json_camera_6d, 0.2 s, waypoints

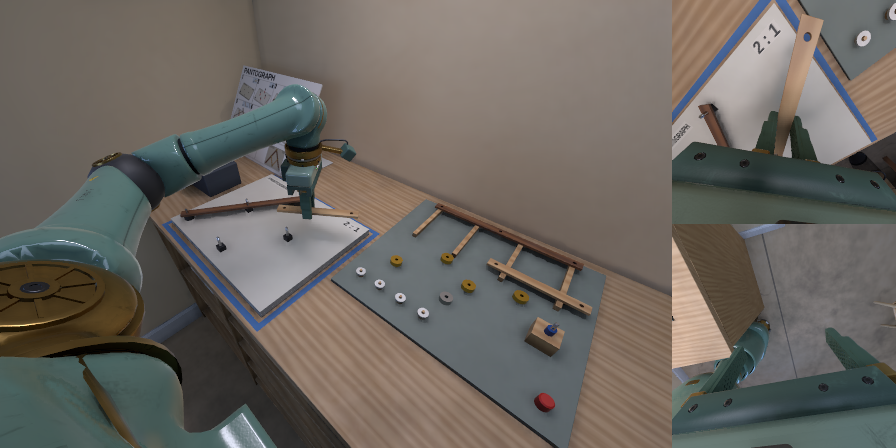R 536 292 -21, 0 77 64, 73 44 -53, 110. L -61 -31 610, 0 77 64, -14 64 -76, 19. Base. Camera 1310, 0 -77 -63
{"right": {"position": [0.536, 0.292, -0.021], "rotation": [0.686, -0.462, 0.562, 0.727, 0.436, -0.530], "gripper": 0.110}, "left": {"position": [-0.061, -0.031, 0.610], "rotation": [0.990, 0.089, -0.108, -0.140, 0.636, -0.759], "gripper": 0.019}, "base": [0.000, 0.000, 0.000]}

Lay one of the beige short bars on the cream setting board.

{"right": {"position": [0.536, 0.292, -0.021], "rotation": [0.686, -0.462, 0.562, 0.727, 0.435, -0.531], "gripper": 0.110}, "left": {"position": [-0.115, -0.030, 0.609], "rotation": [1.000, 0.017, -0.021, -0.027, 0.635, -0.772], "gripper": 0.000}, "base": [0.000, 0.000, 0.000]}
